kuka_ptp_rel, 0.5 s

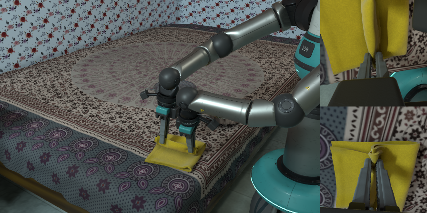R joints 62 13 -74 55 58 -80 -103, 513 -77 48, 7 -4 -100, -59 -81 -1, 8. L joints 48 11 -54 64 62 -88 2, 431 -8 47, -17 -30 -94, -57 -75 34, 7. Torso joints 5. Camera 723 960 689, -17 -88 -44, -98 19 0

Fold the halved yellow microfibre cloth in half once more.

R: PTP_REL {A1 0.26, A2 -2.63, A3 0.82, A4 -4.17, A5 0.46, A6 2.15, A7 -1.66}
R: GRIP(5.9)
L: PTP_REL {A1 -0.70, A2 1.54, A3 0.56, A4 1.42, A5 -0.04, A6 0.75, A7 -0.30}
L: GRIP(4.1)
